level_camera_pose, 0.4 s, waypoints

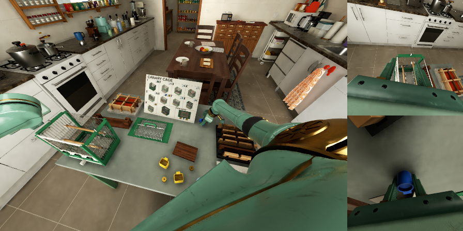R 216 677 556, -33 93 16, -43 0 -90, 35. L -533 321 277, -73 57 38, 46 -1 89, 50. Base. Head -33 47. Camera 695, 0 74 68, 100 0 0
R554669389467593516457500410035 L367580319427557538546499589050 B500500500 E500500

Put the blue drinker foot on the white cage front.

R554662389467593516457500410025
